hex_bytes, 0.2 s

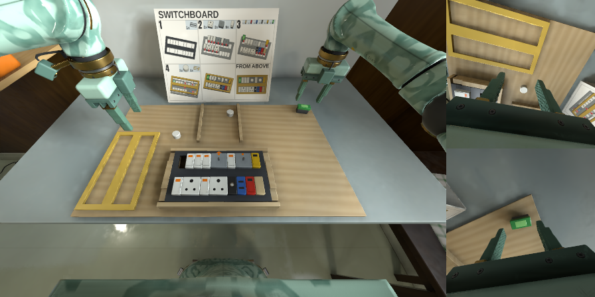R 303 323 452, 1 100 0, 98 -1 -19, 60. L -241 270 296, 0 100 0, -1 0 100, 60. Base. Head 0 54. Camera 1197, 0 81 58, 100 0 0

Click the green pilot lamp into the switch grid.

8037FF82A80E7FC80E74B80080080080080080074B800800800800800
